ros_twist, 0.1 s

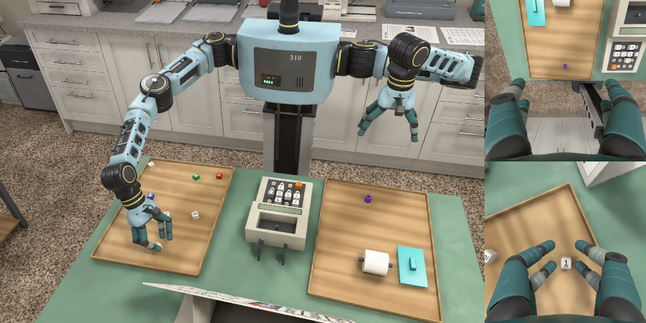R 650 -256 50, 15 39 -91, 93 -36 0, 28, tips 19 -22 131, 19 22 131, -19 22 131, -19 -22 131. L 357 313 300, 0 0 -100, 0 -100 0, 112, tips 19 66 131, 19 -66 131, -19 -66 131, -19 66 131. Base. Camera 1225 159 909, -73 -20 -66, -24 97 -4

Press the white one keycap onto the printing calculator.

right_twist: {linear: {x: 0.001, y: 0.000, z: -0.038}, angular: {x: 0.00, y: 0.01, z: -0.04}}
right_gripper: {position: 0.028}
right_thumb: {thumb_x: 0.000, thumb_y: 0.000, thumb_z: 0.000}
right_index: {index_x: 0.000, index_y: 0.000, index_z: 0.000}
right_middle: {middle_x: 0.000, middle_y: 0.000, middle_z: 0.000}
right_ring: {ring_x: 0.000, ring_y: 0.000, ring_z: 0.000}
left_twist: {linear: {x: 0.000, y: 0.000, z: 0.000}, angular: {x: 0.00, y: 0.00, z: 0.00}}
left_gripper: {position: 0.112}
left_thumb: {thumb_x: 0.000, thumb_y: 0.000, thumb_z: 0.000}
left_index: {index_x: 0.000, index_y: 0.000, index_z: 0.000}
left_middle: {middle_x: 0.000, middle_y: 0.000, middle_z: 0.000}
left_ring: {ring_x: 0.000, ring_y: 0.000, ring_z: 0.000}
cmd_vel: {linear: {x: 0.000, y: 0.000}, angular: {z: 0.00}}
